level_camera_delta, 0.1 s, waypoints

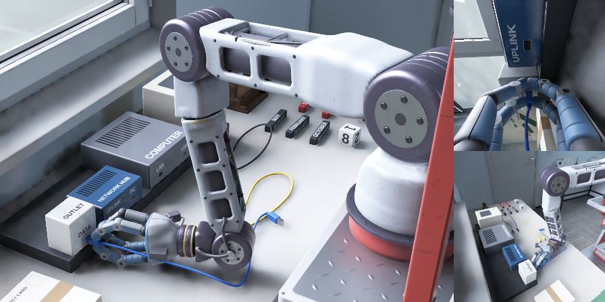R -214 871 1142, -99 5 13, 5 100 -2, 0, tips 18 -6 144, 18 3 142, -18 10 145, -18 -11 145. Base. Camera 1661, 1 51 86, 100 -2 0

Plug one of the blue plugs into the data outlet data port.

R500500499500505500500t500524484i500470479m500462474r500539474 B500499500
